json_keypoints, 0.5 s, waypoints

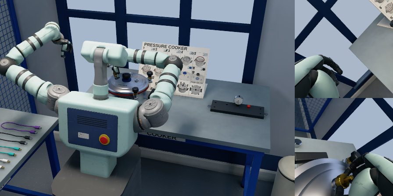R 502 104 1032, -1 0 -100, 84 54 -1, 11, tips 14 23 90, 15 56 91, 5 37 60. L 474 381 1141, -1 0 -100, -100 0 1, 37, tips 13 -5 95, 13 -73 96, 6 -36 62. Base. Camera -1067 -563 1924, 82 25 -52, 29 -96 -1
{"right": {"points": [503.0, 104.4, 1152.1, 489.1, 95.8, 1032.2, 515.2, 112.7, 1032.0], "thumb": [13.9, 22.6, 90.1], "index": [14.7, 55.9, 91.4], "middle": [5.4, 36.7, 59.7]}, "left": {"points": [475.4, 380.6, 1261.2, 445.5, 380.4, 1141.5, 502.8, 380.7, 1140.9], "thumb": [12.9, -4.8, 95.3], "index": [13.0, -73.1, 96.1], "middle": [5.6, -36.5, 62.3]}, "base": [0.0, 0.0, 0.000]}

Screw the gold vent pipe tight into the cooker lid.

{"right": {"points": [501.3, 104.5, 1152.9, 488.7, 111.5, 1032.9, 514.3, 96.9, 1032.9], "thumb": [13.6, 22.8, 90.1], "index": [14.9, 55.1, 91.3], "middle": [5.4, 36.8, 59.0]}, "left": {"points": [475.1, 381.0, 1261.1, 445.3, 380.8, 1141.4, 502.5, 381.0, 1140.9], "thumb": [13.1, -4.2, 95.7], "index": [13.0, -73.1, 96.0], "middle": [5.7, -36.5, 61.7]}, "base": [-0.1, 0.0, 0.000]}
